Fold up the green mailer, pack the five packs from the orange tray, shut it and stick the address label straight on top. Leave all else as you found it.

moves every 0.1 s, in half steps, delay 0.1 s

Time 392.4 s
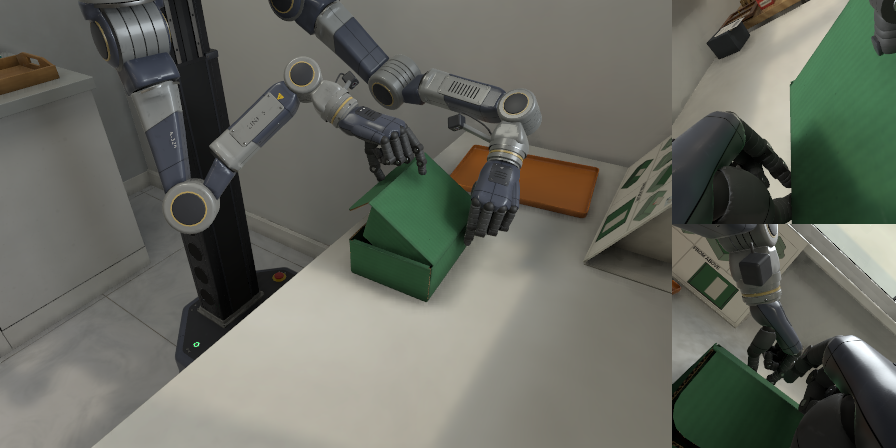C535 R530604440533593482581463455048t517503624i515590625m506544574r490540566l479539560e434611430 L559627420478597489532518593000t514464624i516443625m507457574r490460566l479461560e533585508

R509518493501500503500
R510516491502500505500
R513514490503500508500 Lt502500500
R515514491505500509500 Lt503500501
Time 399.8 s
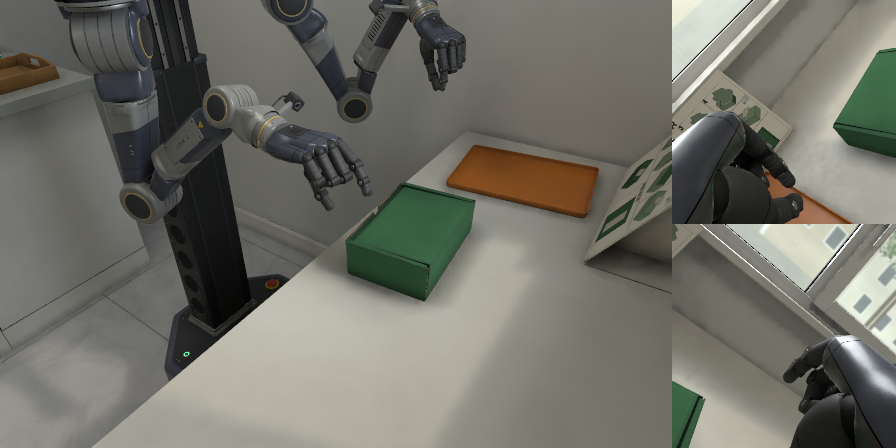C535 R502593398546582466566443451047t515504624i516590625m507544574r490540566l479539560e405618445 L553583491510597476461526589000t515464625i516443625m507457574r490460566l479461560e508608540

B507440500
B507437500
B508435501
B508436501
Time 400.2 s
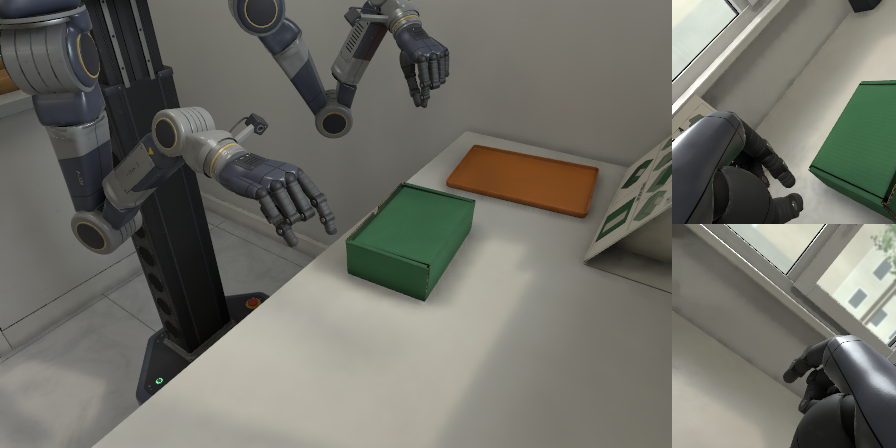C535 R488593375546582466566443451047t515504624i516590625m507544574r490540566l479539560e391618421 L539583468510597476461526588000t515464625i516443625m507457574r490460566l479461560e494608516

B507439501
B507443501
B506449500
B505458500
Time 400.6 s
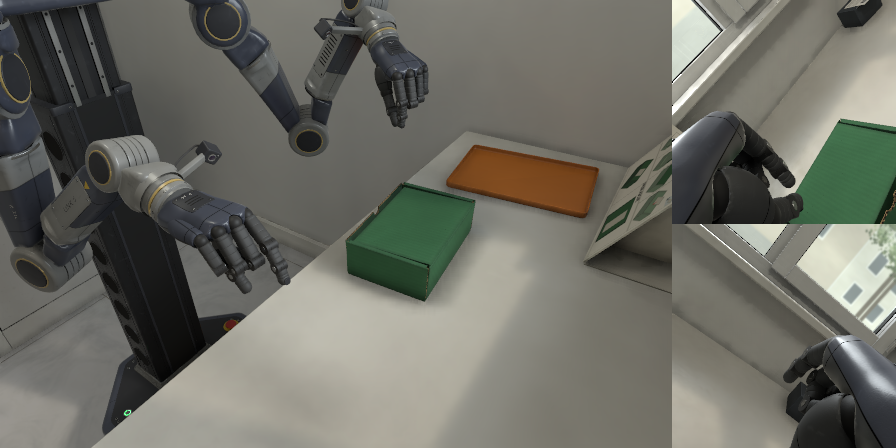C535 R477593355546582466566443451047t515504624i516590625m507544574r490540566l479539560e381618404 L528583448510597477461526588000t515464625i516443625m507457574r490460566l479461560e484608499

B504468500
B503479501
B501491500
hold
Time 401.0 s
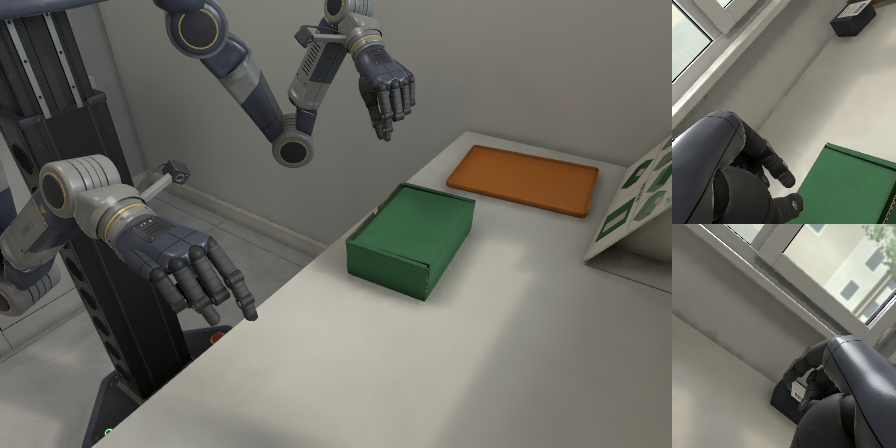C535 R471593343546582466566443451047t515504624i516590625m507544574r490540566l479539560e374618390 L522583436511597477461525588000t515464625i516443625m507457574r490460566l479461560e477608486

hold
hold
hold
hold
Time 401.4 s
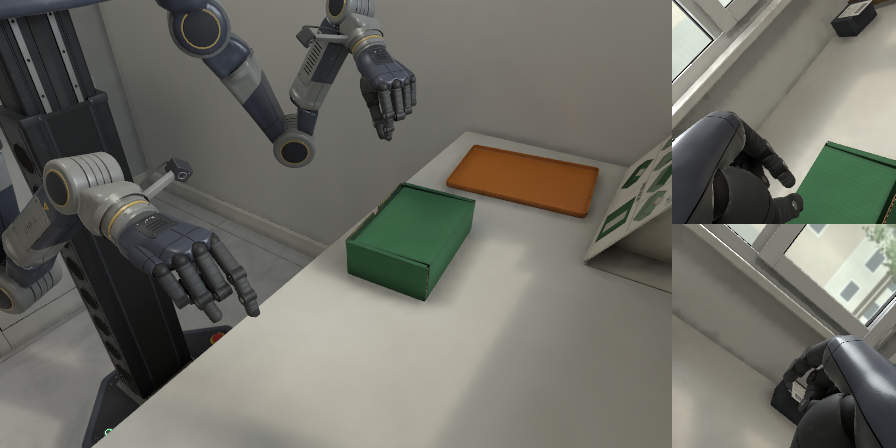C535 R471593344546582466566443452047t515504624i516590625m507544574r490540566l479539560e374618390 L522583438510597476461526588000t515464625i516443625m507457574r490460566l479461560e477608486

R496500498
hold
hold
R508508462496504494500t500506500i500493500
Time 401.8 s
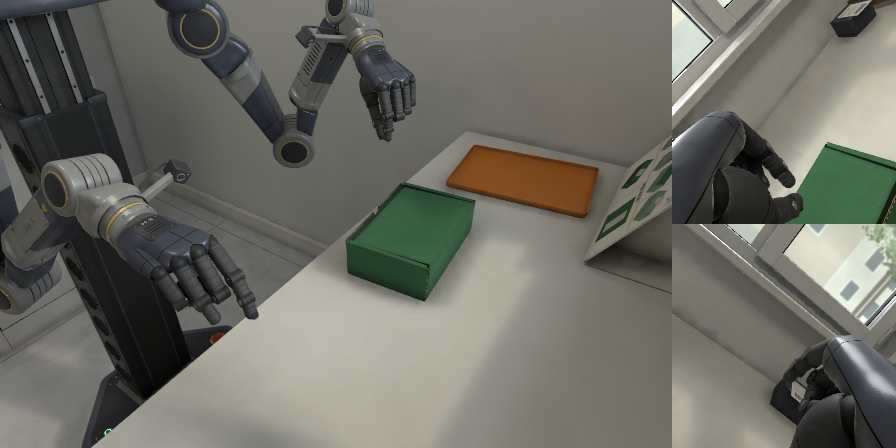C535 R471593344546582466566443452047t515504624i516590625m507544574r490540566l479539560e374618391 L522583437510597476461526588000t515464625i516443625m507457574r490460566l479461560e477608486

R520516424489506489500t500511500i500488500
R525520406488506486500t500511500i500488500
R527520407488508486500t500510500i499488500
R527520407487508486500t500509500i499490500
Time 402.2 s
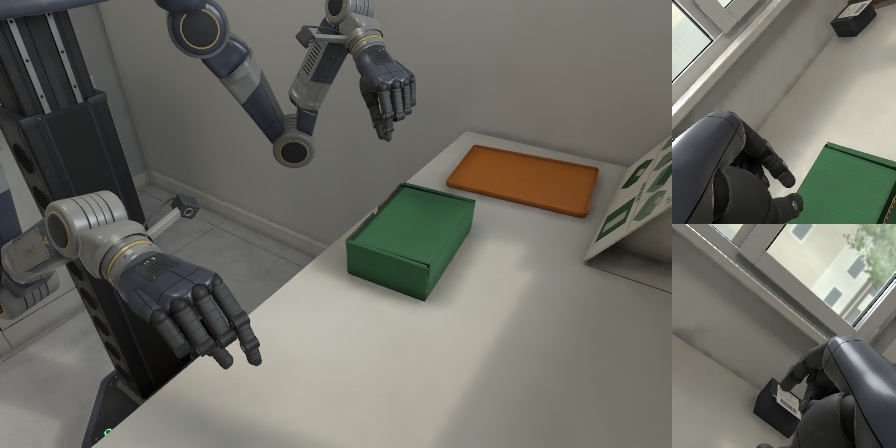C535 R477597326551575458559434453030t515515625i515577625m507544574r490540566l479539560e375618385 L522583437510597476461526588000t515464625i516443625m507457574r490460566l479461560e477608486

R526520409487508486500t500509500i500495500
R525518406487508484500t500498500
R525516406487508484500t500507499i501489498m500500499r500500498l500500499
R525516406487508486500t500502500i500498500m499500500r500500499l500500499
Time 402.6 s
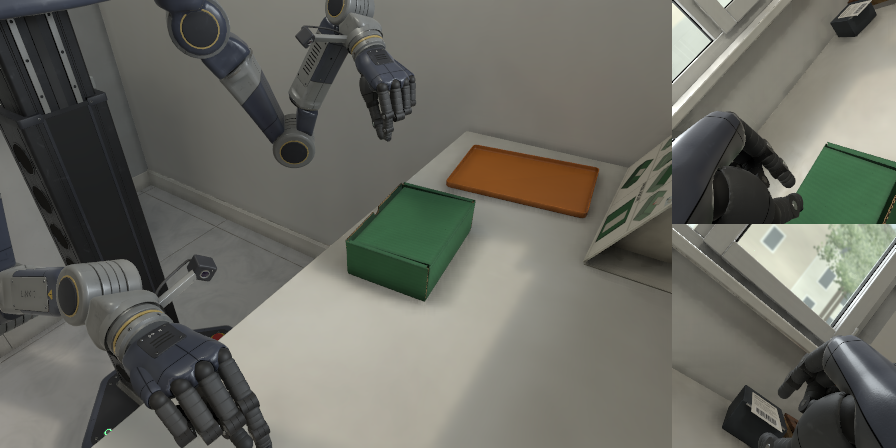C535 R482600307555566449550425456022t515520625i515571625m507544574r490540566l479539560e375617377 L522583437510597476461526588000t515464625i516443625m507457574r490460566l479461560e477608486

R525516411488508486500t501511498i501492498m500500499
R521514426490506487500t500501500i499504501m500500501r500500501l500500501
R516510442491504490500t500499500
R513508449492504492500
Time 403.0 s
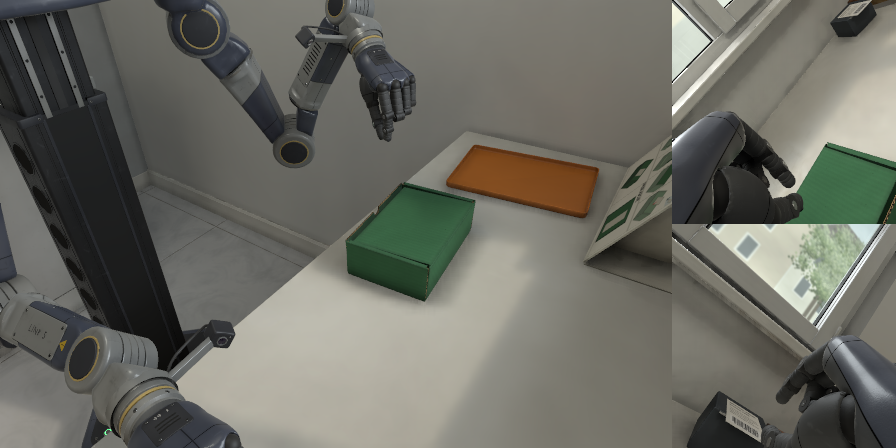C535 R488604288558556441540417460014t515526624i515568625m506544574r490540566l479539560e383616368 L522583437510597476461526588000t515464625i516443625m507457574r490460566l479461560e477608486

R512510457494504493500e542496503
R511514470e537496505
R509518478e520496493
R509518480499502497500e505494474
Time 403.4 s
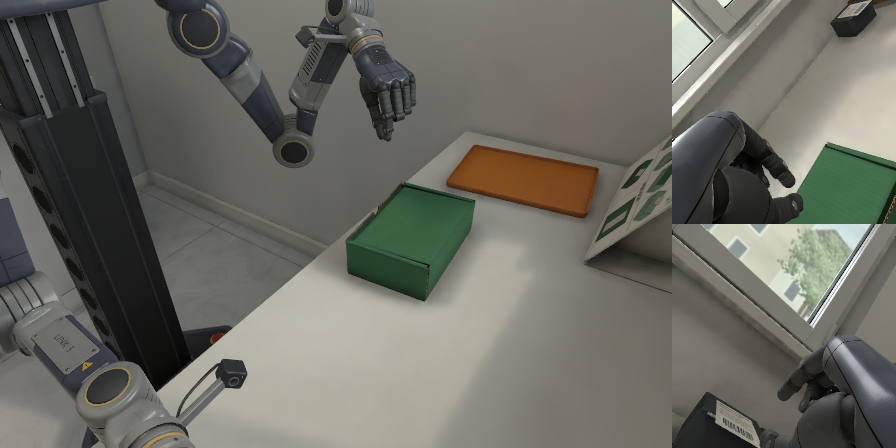C535 R491607280559553439537415462017t515525624i515569626m506544574r490540566l478539560e390615368 L522583437510597476461526588000t515464625i516443625m507457574r490460566l479461560e477608486

R509514480497502497500e494490463
R509514480497500497500e493486460
R507516479497500497500
R515536476
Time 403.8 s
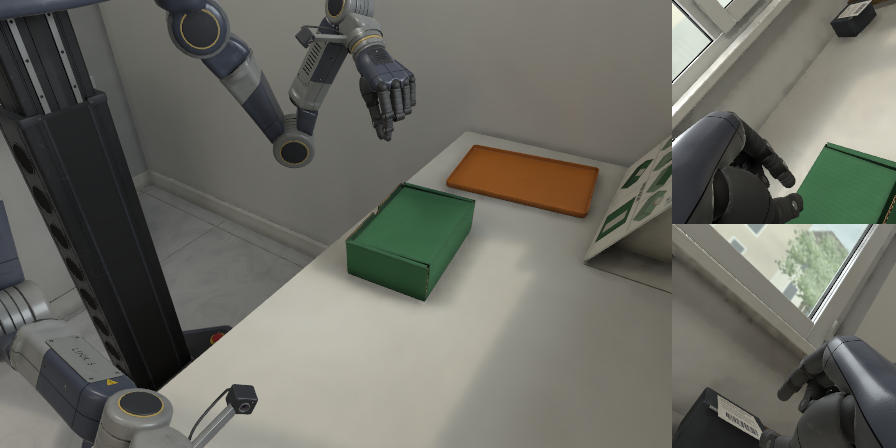C535 R493611275559550437535414463017t515524624i515569626m506544574r490540566l478539560e389612360 L522583437510597476461526588000t515464625i516443625m507457574r490460566l479461560e477608486

R524562469
R520556474
R507526488
hold
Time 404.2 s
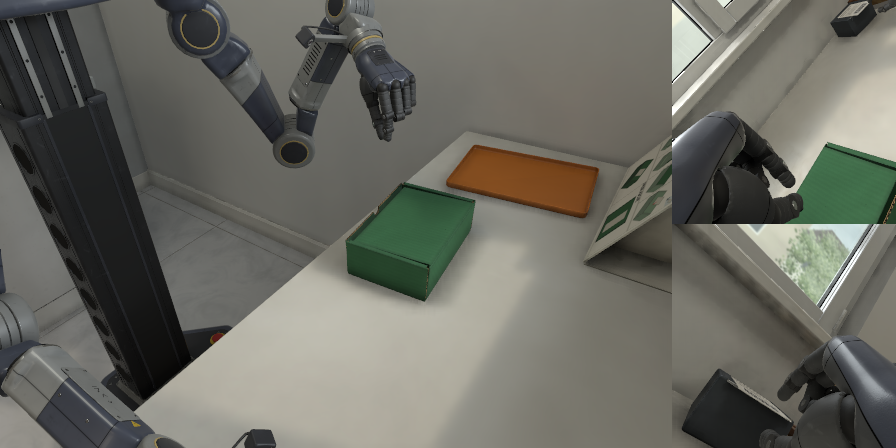C535 R497621270559550437535413464017t515524624i515569626m506544574r490540566l478539560e390608351 L522583437510597476461526588000t515464625i516443625m507457574r490460566l479461560e477608486

hold
R501498498
R518502477
R535504458
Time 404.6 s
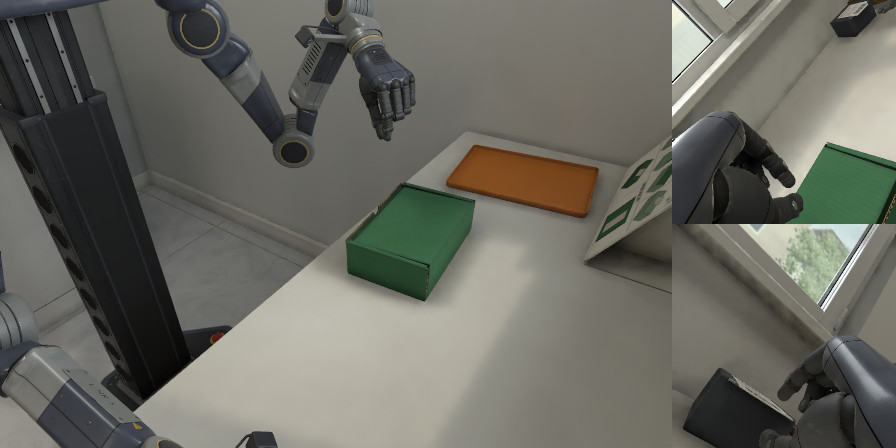C535 R498621270559550437534413463017t515524624i515569626m506544574r490540566l478539560e391607350 L522583437510597476461526588000t515464625i516443625m507457574r490460566l479461560e477608486

R534500462
R524496475500502500500
R518496484
R515496485
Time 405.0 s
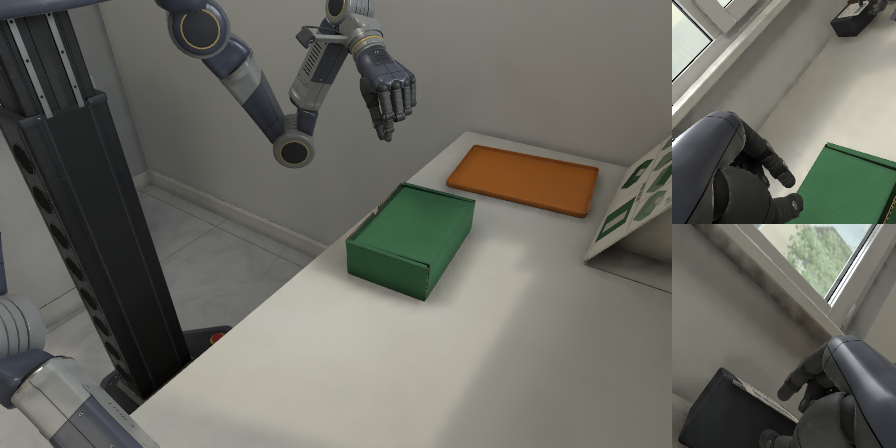C535 R505622262559550437534413463017t515524624i515569626m506544574r490540566l478539560e402598342 L522583437510597476461526588000t515464625i516443625m507457574r490460566l479461560e477608486

hold
hold
R497498501
hold
hold
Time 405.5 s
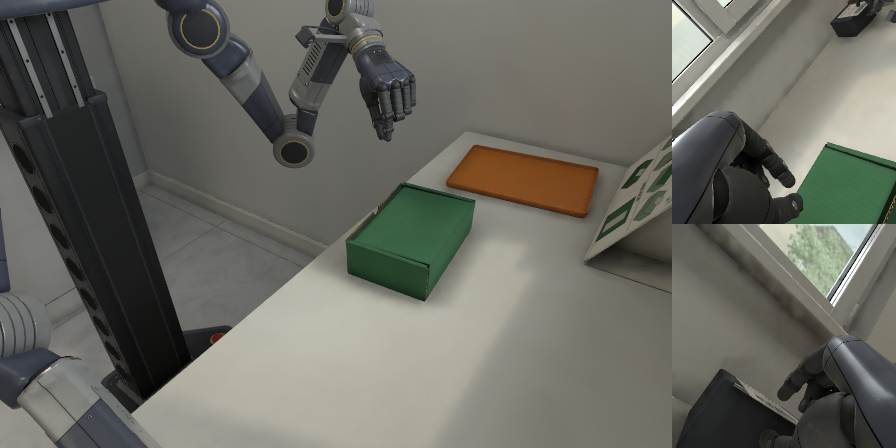C535 R506622260559550437534414463017t515524624i515569626m506544574r490540566l478539560e404596341 L522583437510597476461526588000t515464625i516443625m507457574r490460566l479461560e477608486

hold
R500498500
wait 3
Rt500504500i500494500
hold
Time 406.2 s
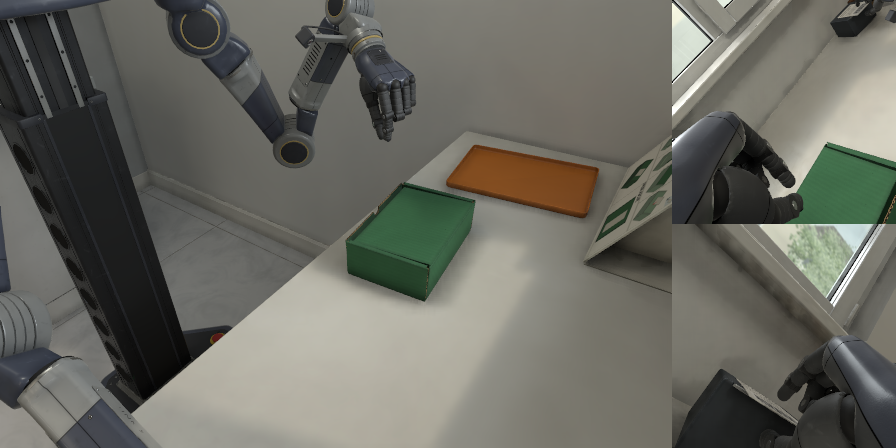C535 R507622260559550437534414463017t515524624i515569626m506544574r490540566l478539560e404596341 L522583437510597476461526588000t515464625i516443625m507457574r490460566l479461560e477608486

Rt500504500i501494500
Rt500504500i501494500
Ri501494500
Rt500503500i501494500
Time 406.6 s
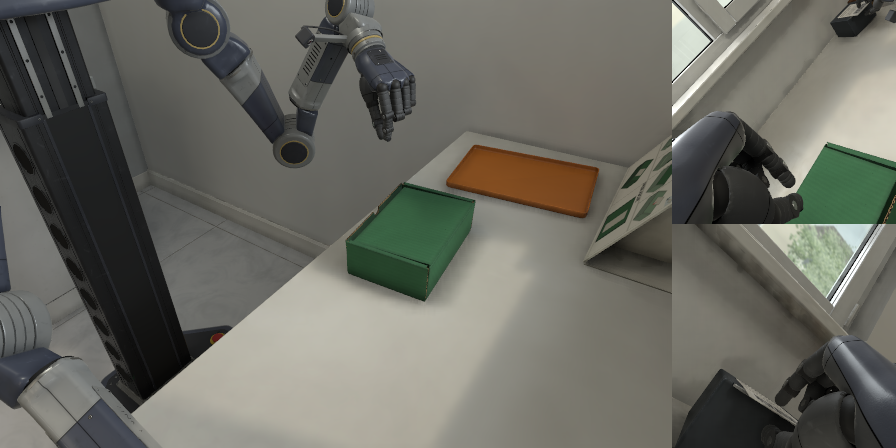C535 R507622260559550437534414463008t515530624i516561626m506544574r490540566l478539560e404596341 L522583437510597476461526588000t515464625i516443625m507457574r490460566l479461560e477608486

Rt500503500i501494500
Rt499504500i500494500
Rt500504500i500499499
Rt500504500
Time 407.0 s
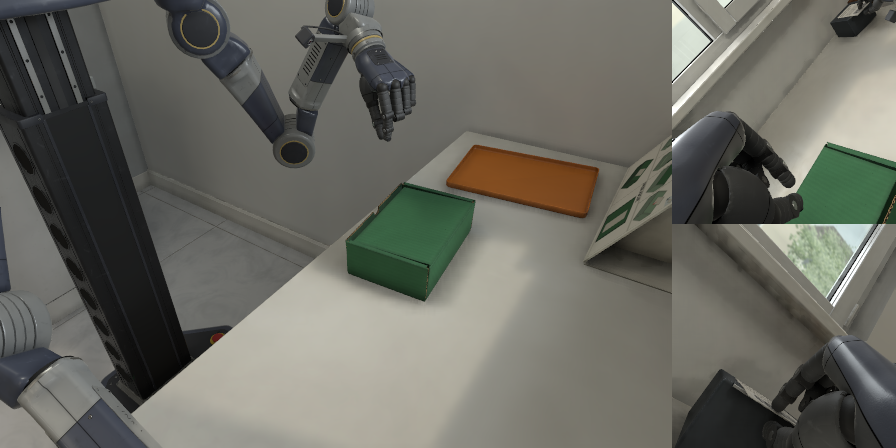C535 R507621260559550437534413463001t515533624i516556627m506544574r490540566l478539560e404596341 L522583437510597476461526588000t515464625i516443625m507457574r490460566l479461560e477608486

Rt500504500
Rt500504500
Rt500504500i500501500
Rt500504500
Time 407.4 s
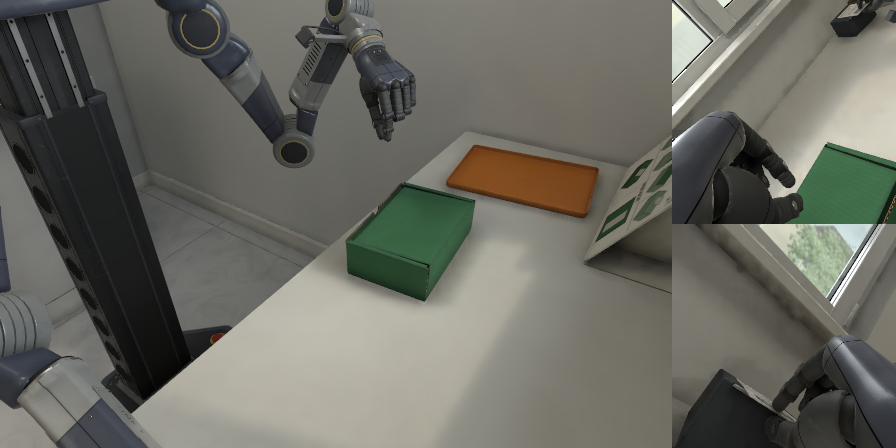C535 R507622260559550437534414463000t515538624i516557625m506544574r490540566l478539560e404596341 L522583437510597476461526588000t515464625i516443625m507457574r490460566l479461560e477608486

Rt500504500
Rt500501500i500499500
Rt501507497i501491497m500500498r500500498l500500499
Rt502514494i503484494m500500497r500500497l501500497
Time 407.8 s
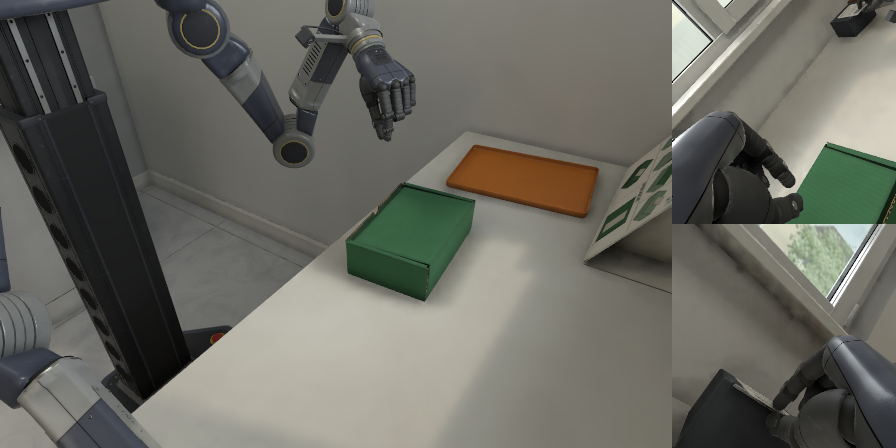C535 R506622260559550437534414463000t515541624i516558626m506544574r490540566l478539560e404596341 L522583437510597476461526588000t515464625i516443625m507457574r490460566l479461560e477608486

Rt502519491i503480491m500500497
Rt502517492m500500497r500500497l501501497
Rm500500497r500500497l501501497
Rt502515494i504481492m500500497
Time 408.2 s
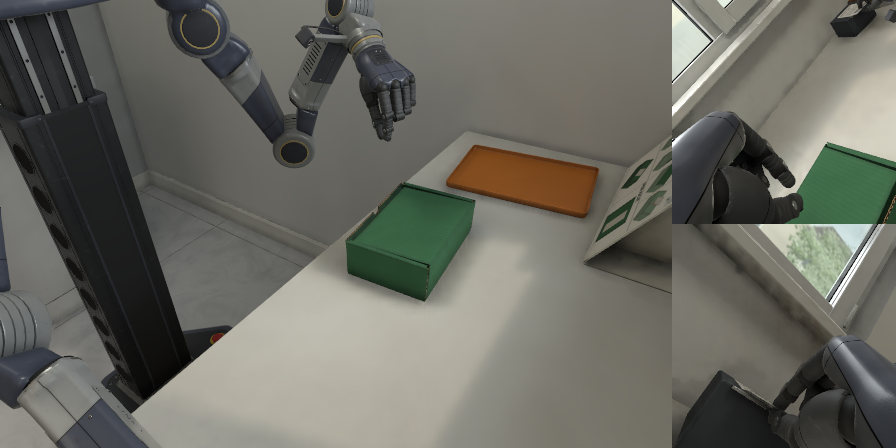C535 R507621260559550436534413463000t515544623i516556625m506544571r490540563l479539557e404596340 L522583437510597476461526588000t515464625i516443625m507457574r490460566l479461560e477608486

Rm500500497r500500497l500500498
Rm500500497r500500497l500500498
Rm500500497l500500498
R497498503t502515493m500500497r500501497l500501498
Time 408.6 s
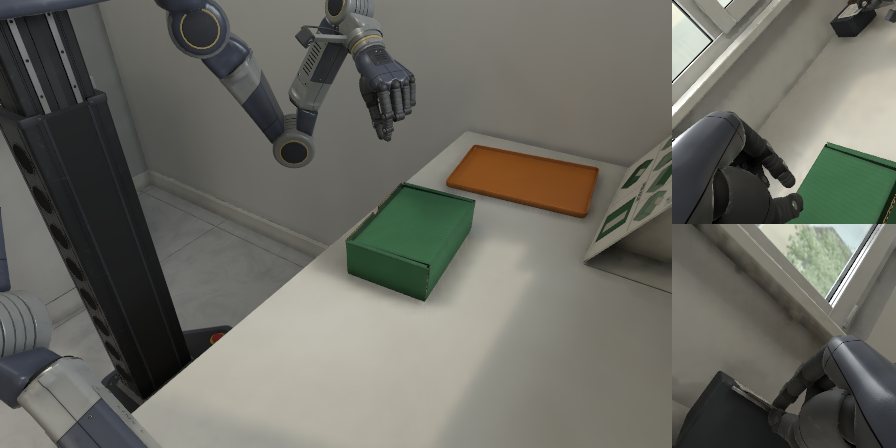C535 R507621260559550436534413464000t515544623i516556625m507544567r490540559l479540554e404596340 L522583437510597476461526588000t515464625i516443625m507457574r490460566l479461560e477608486

R496488505
R492478508m500500497l500501498
R489466511
R490456509m500501498r500501499l500501499
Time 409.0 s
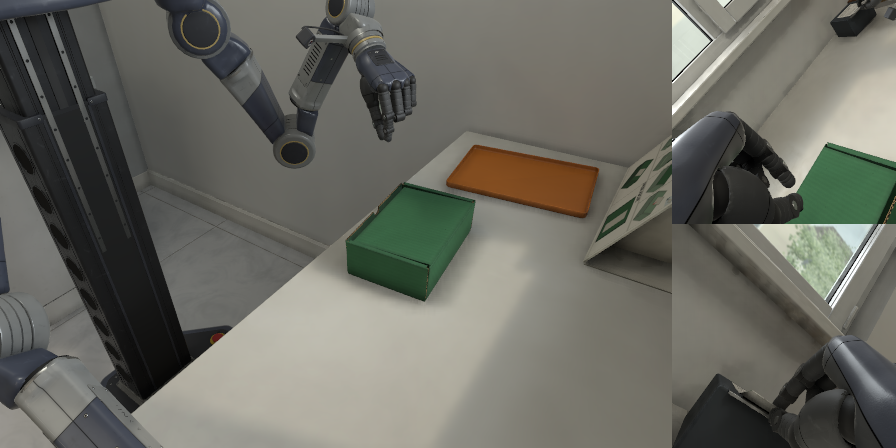C535 R507619260559550437534414463000t516545623i516554624m507544564r490541557l478541552e402597341 L522583437510597477461526588000t515464625i516443625m507457574r490460566l479461560e477608486

R493450506
R494450504
R496448505r499502499
R496446505
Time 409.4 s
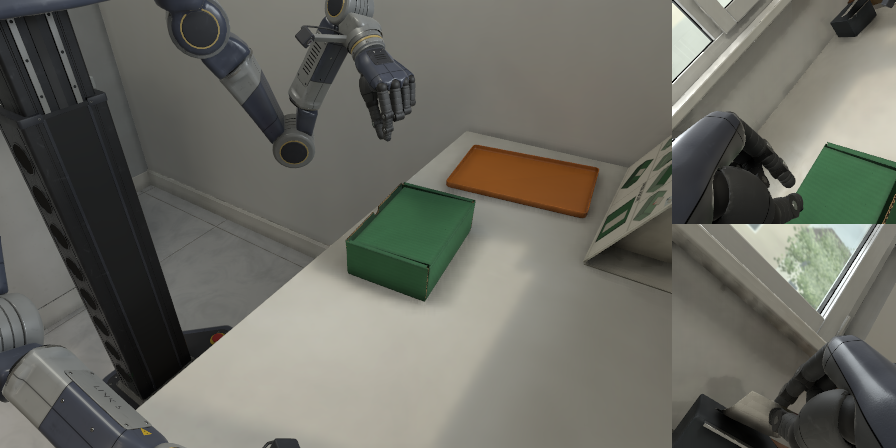C535 R505608262559550437534414463000t515545622i517554624m507545562r490542556l478542551e399601344 L522583437510597476461526588000t515464625i516443625m507457574r490460566l479461560e477608486

R495446507
R493448506
R495448507
R495458507
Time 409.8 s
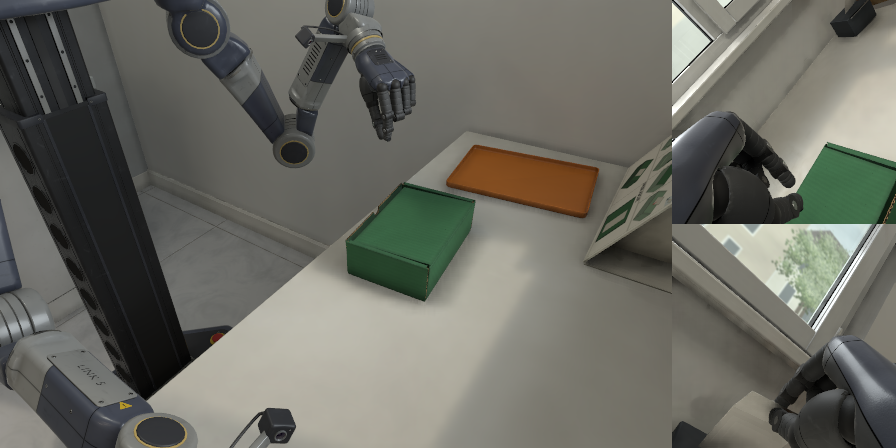C535 R504597263559550437534414463000t515545622i517554624m507545562r490543556l478542551e403604350 L522583437510597476461526588000t515464625i516443625m507457574r490460566l479461560e477608486

R496480505
hold
hold
hold
